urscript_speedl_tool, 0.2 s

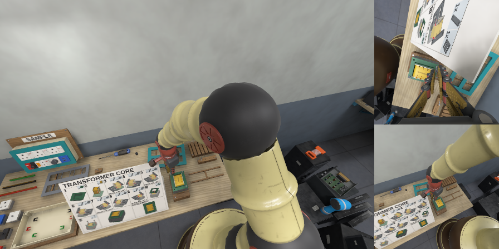R -80 773 356, 0 100 0, -58 0 82, 8. Base. Camera 1684, 0 75 66, 100 0 0

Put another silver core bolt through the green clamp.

speedl(in_tool([0.000, -0.001, 0.016, 0.00, 0.00, 0.00]), a=5)
rq_move(245)
set_base([0.000, 0.000, 0.00])
